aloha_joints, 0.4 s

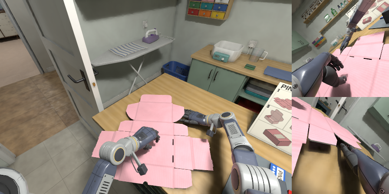R joints 6 57 -8 17 62 -61 -89, 677 -102 819, 12 23 -96, 46 85 26, 30, tips 55 104 74, 27 144 96, 4 153 102, -17 145 98, -40 123 85. L joints 4 -6 -10 114 27 -53 -32, 461 71 914, 36 -20 -91, -77 49 -41, 26, tips 15 -23 125, 21 -63 126, 4 -63 125, -12 -64 121, -27 -67 109. Torso joints 619. Base. Head 14 40. Camera 116 20 1489, 74 18 -65, 24 -97 0
[0.063, -0.105, -0.174, 1.997, 0.475, -0.927, -0.561, 0.27, 0.015, -0.023, 0.125, 0.021, -0.063, 0.126, 0.004, -0.063, 0.125, -0.012, -0.064, 0.121, -0.027, -0.067, 0.109, 0.104, 0.989, -0.132, 0.293, 1.089, -1.058, -1.549, 0.31, 0.055, 0.104, 0.074, 0.027, 0.144, 0.096, 0.004, 0.153, 0.102, -0.017, 0.145, 0.098, -0.040, 0.123, 0.085, 0.619, 0.000, 0.000, 0.000, 0.244, 0.702]

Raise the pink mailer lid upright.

[0.038, -0.089, -0.218, 1.911, 0.398, -0.809, -0.459, 0.12, 0.016, -0.035, 0.124, 0.021, -0.058, 0.125, 0.004, -0.061, 0.125, -0.012, -0.061, 0.121, -0.027, -0.064, 0.109, 0.104, 0.988, -0.132, 0.296, 1.089, -1.059, -1.549, 0.31, 0.055, 0.103, 0.075, 0.026, 0.144, 0.096, 0.004, 0.153, 0.102, -0.017, 0.145, 0.098, -0.040, 0.123, 0.085, 0.619, 0.000, 0.000, 0.000, 0.244, 0.702]
